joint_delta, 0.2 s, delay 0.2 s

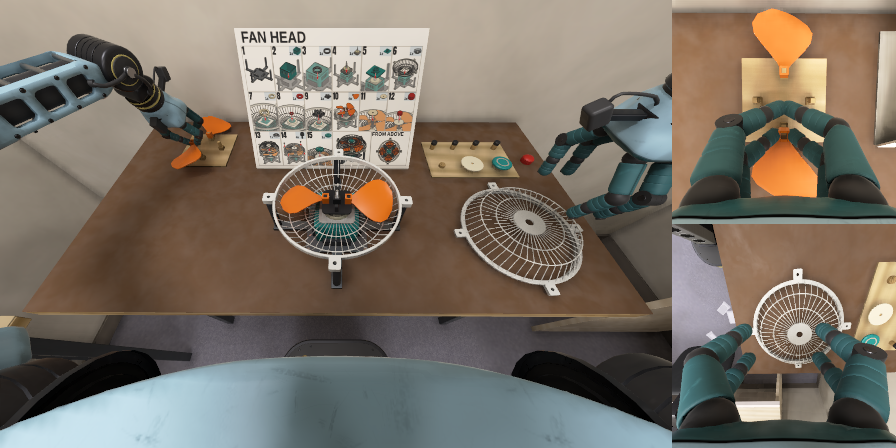R joints 123 84 -90 120 -70 115 -139, 345 -350 196, 0 0 -100, 100 -1 0, 65, tips 18 -41 131, 19 41 131, -19 41 131, -19 -42 131. L joints 108 55 -112 75 -87 62 -70, 637 377 74, 42 0 -91, -1 -100 -1, 0, tips 18 5 128, 19 -5 127, -19 -11 130, -19 11 130. Torso joints 577. Base. Head 0 57. Camera 123 0 444, 54 0 -84, 0 -100 0

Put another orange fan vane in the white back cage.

R499501500501499499500499t500500500i500500500m500500500r500500500 L572524503653466563629500t501475483i500534470m500542465r500459466 B500500500
